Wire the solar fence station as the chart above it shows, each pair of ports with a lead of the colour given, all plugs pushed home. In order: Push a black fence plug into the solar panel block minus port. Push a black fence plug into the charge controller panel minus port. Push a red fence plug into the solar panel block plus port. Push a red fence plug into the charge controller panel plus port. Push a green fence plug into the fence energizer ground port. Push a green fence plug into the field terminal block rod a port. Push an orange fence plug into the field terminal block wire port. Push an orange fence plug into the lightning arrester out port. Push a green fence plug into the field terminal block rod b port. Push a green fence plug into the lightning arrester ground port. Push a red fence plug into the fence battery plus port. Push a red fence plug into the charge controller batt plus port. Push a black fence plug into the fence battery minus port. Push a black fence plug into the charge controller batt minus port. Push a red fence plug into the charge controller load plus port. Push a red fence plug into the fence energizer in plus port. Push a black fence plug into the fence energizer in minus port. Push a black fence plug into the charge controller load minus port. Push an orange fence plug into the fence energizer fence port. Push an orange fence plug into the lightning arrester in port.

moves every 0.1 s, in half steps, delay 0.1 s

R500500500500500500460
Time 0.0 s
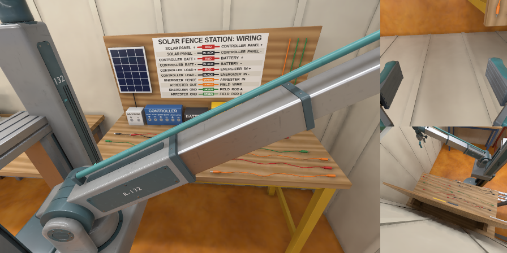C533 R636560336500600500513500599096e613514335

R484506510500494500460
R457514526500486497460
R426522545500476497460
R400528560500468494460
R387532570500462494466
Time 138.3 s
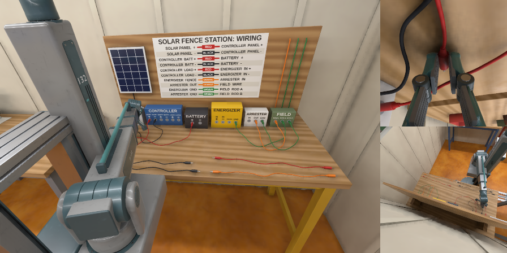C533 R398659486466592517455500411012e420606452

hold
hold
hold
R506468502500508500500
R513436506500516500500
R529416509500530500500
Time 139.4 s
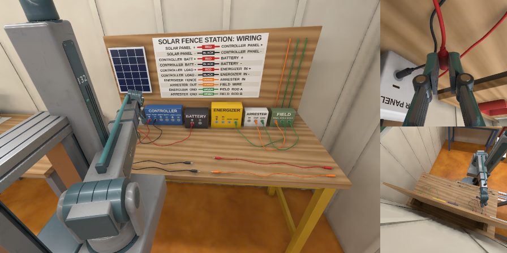C533 R407644488472593525432500426011e425593449

R576496509500552500500
R576498509500552500500
R575498510500552500500
R578496510501552498500
R576496512501552498500
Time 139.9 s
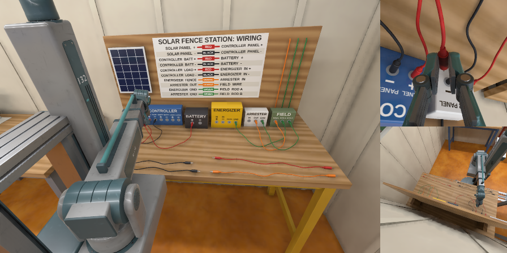C533 R422643490482592534410499455011e433592446

R573498512500552500500
R570504519500552500500
R564510530498552499500
R552522547498548499500
R538530558500540500500
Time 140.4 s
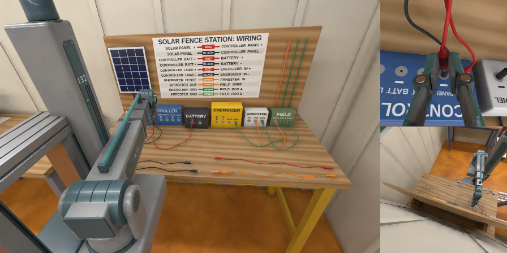C533 R437643493496592538400499490011e438593447

R522532558501530498500
R511526549501520498500
R504518529
hold
hold
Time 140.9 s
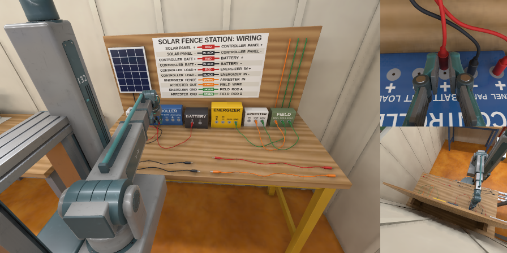C533 R442648503504593538401500511011e439597457

hold
hold
R500500506
R499500510
R501500514
R500502516
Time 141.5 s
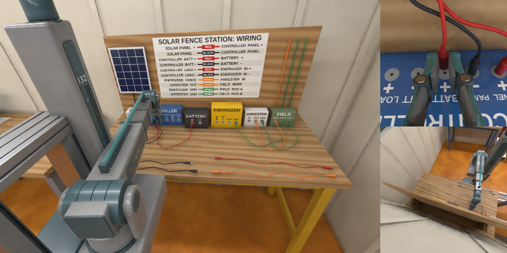C533 R442649505504592538401500512011e439598458

R500500516
R500500516
R501500511
hold
hold
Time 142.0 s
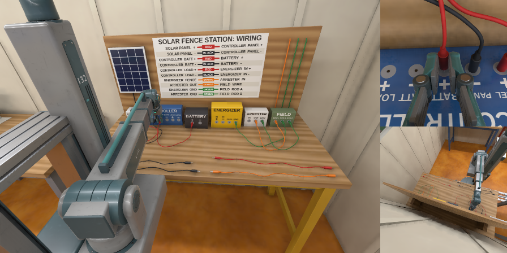C533 R442649507504593537401500512011e439598461

hold
R499500510
R500500516
R501502524
R502502525
hold
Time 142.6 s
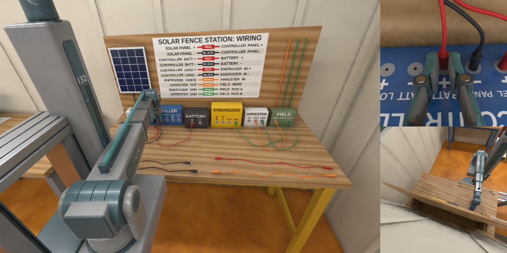C533 R442649508505593537401500512011e439598463

hold
R499500504
R498500496
R498500493
hold
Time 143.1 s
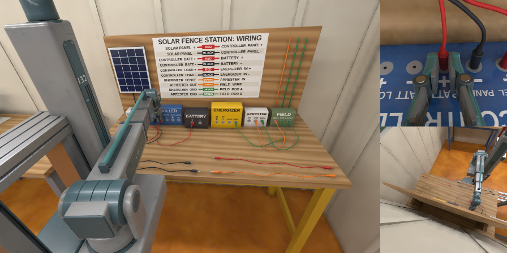C533 R442650510505593537401500512011e439598464

R498498493
hold
hold
R498498493499500502516
hold
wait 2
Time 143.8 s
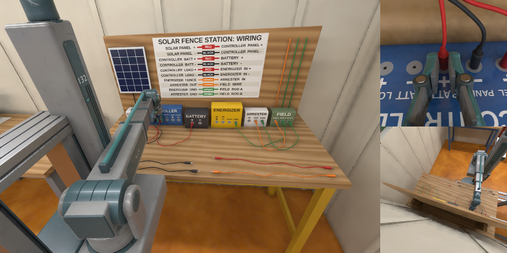C533 R442650509504592538401500512011e439598463

hold
hold
R501488493
R498464480
R496444455
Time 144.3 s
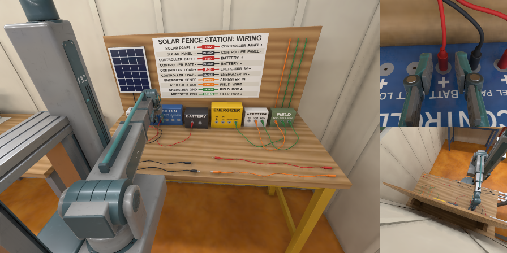C533 R442649508504592538401499512028e439597462

R493436421
R490442400
R488454393
R490470416
R494484448
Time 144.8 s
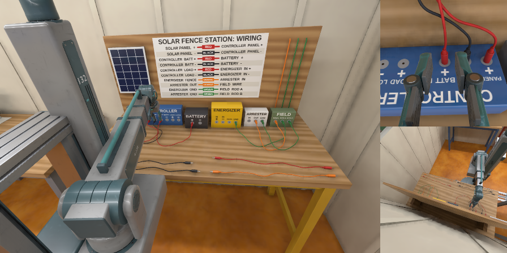C533 R441638494504592538401499512028e438588448

hold
R498498493
hold
hold
B499500500
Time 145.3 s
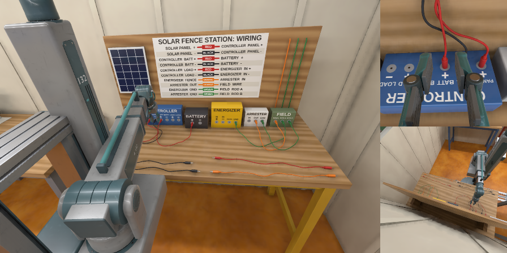C533 R440636487504592538401499512028e437586441

B493499500
B482499500
B469500500
B457500501
B448500501
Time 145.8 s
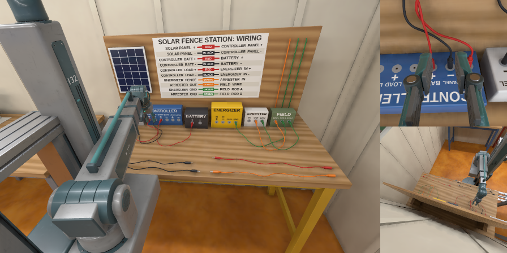C533 R430636488504593538401499512028e430586442

B442500500
B438500500
B437499501
B439499501
B444500500
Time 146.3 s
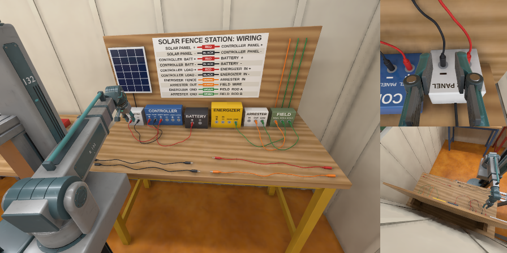C533 R397636492504593538401499512028e398586445

B451500500
B460500500
B471500500
B483500500
hold
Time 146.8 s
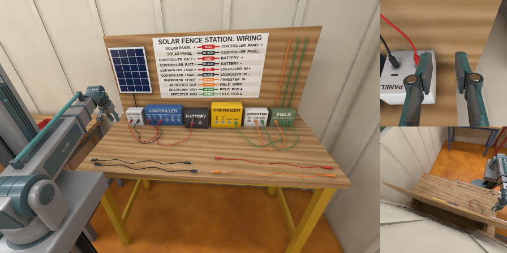C533 R374636495504593538401500512028e373586448

hold
hold
hold
hold
hold
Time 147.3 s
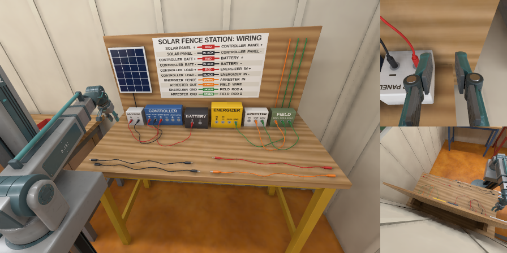C533 R374636495504593538401500512028e372586449

R525500482500510500500
R554502461500522500500
R586504439500536500500
R606506424500544500500
R615508417500548500500
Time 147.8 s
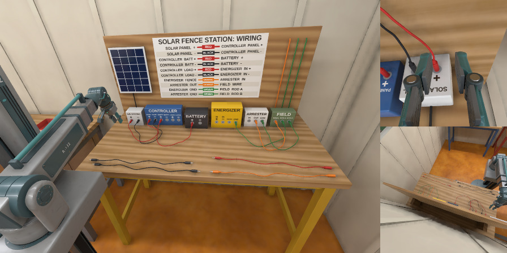C533 R383636488509593537403499524028e376587444

R620506413498550499500
R622506415498552499500
R623504416498552499500
R625504417500552500500
R625504417498550499500
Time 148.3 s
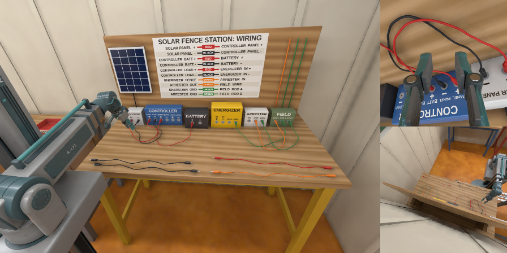C533 R405637473519593532415499553028e389588430

R624506419498552499500
R624508421500552497500
R624508424500552497500
R627508424498550499500
R627506421498550499500
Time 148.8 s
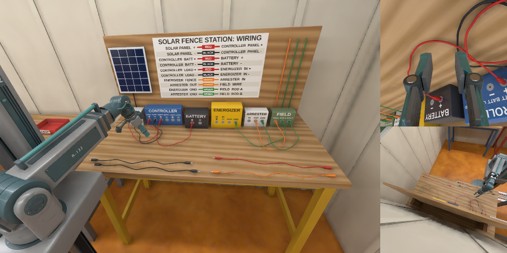C533 R433639455530593522442499582028e405589420

R625504417500552500500
R620504413500552500500
R617502411498552499500
R615504411498550499500
R615506414498550499500
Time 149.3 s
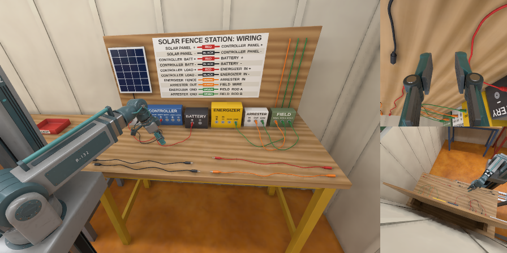C533 R457640438536593510475499597028e422590412

R615516417498550499500
R611526424498550499500
R591540438498542499500
R567546455498534499500
R539536473
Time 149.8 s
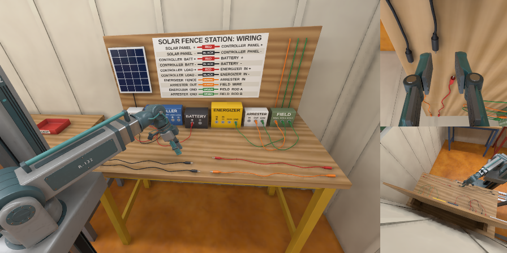C533 R479644422537593498508500600028e440593406

R519522487
R505508497501504498500
hold
hold
hold
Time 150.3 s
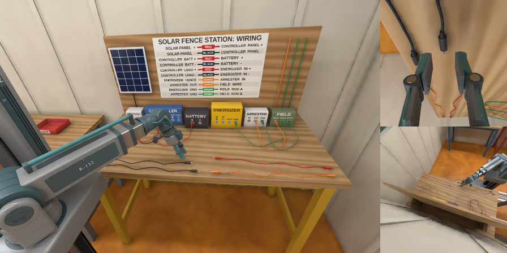C533 R482648420537593495515499599028e444597405

R511522496500496500500
R521542494500494500500
R524554494499492502500
R520552498500494500500
R511544499
R506532500
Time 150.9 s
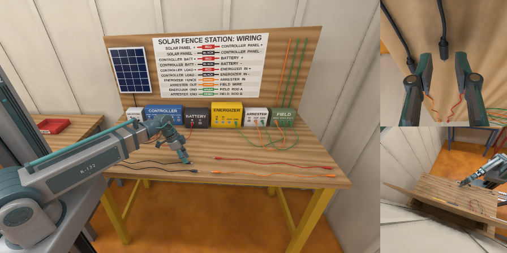C533 R485655419537593496511500599028e447602404

R501520498
hold
hold
R500502500500500500472
hold
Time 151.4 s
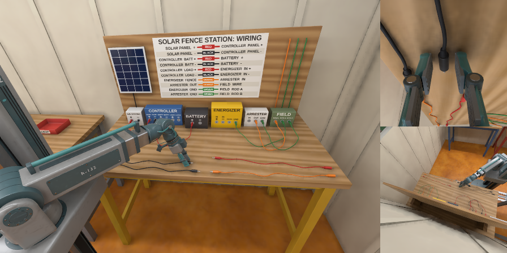C533 R486660419538593497510499599028e447606404

hold
hold
hold
hold
hold
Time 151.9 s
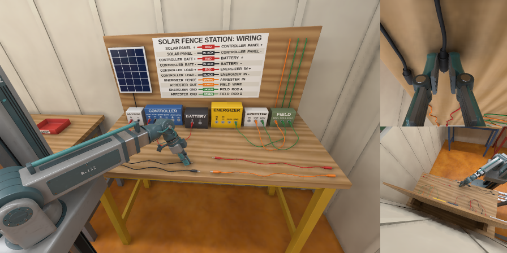C533 R486660419538593497510499599012e447606404

hold
R500468503500490500500
R502438510500480500500
R508414525500466500500
R513414540500458500500
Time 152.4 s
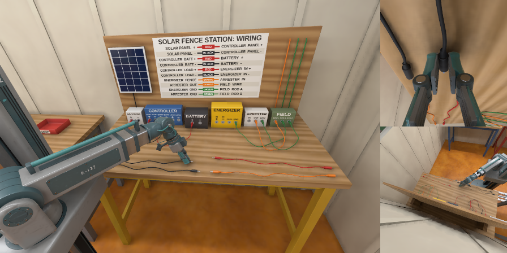C533 R486656419538593498506499600011e447603403

R519436558500452500500
R522460571500448500500
R525482579500448500500
R525494579500448500500
R525498579500448500500
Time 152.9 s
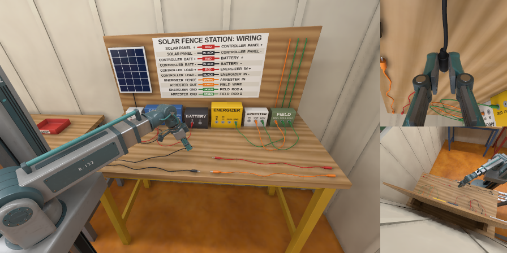C533 R490644431536593510474500597011e452593408

R525498579501446498500
R525498582501446498500
R528498581500448500500
R528500581500448500500
R528502579500448500500
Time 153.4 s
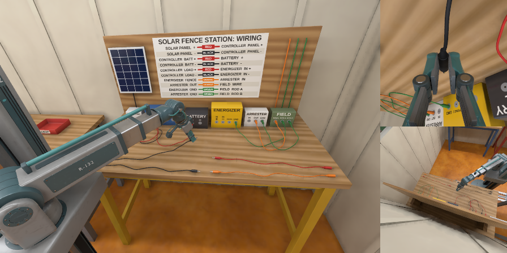C533 R495643445531593521444500583011e460593417

R525502579502448501500
R525502579502448501500
R527500580502448501500
R527500580500448500500
R526504584501448498500
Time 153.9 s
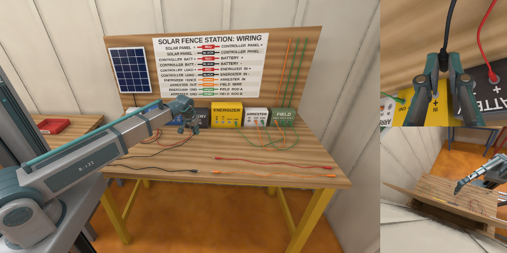C533 R500644462521593531418500557011e471593428

R523512587501448498500
R520522588500452500500
R517532585500458500500
R513532568500468500500
R509528552500478500500
